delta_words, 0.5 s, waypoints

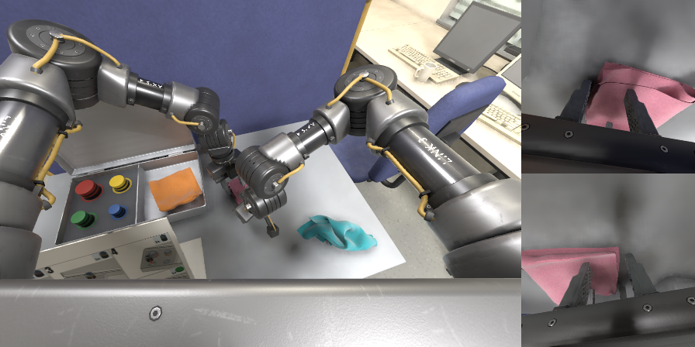R -42 574 261, -25 91 32, -70 6 -71, 46. L -86 575 333, 16 97 -20, 79 -1 62, 47. Base. Head 0 56. Camera 597, 0 83 56, 100 0 0

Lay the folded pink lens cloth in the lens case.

R right 3 down 4 away 3 tipaway 1 tipright 1 close 11 L right 4 down 4 away 3 tipaway 0 close 13 B500500500
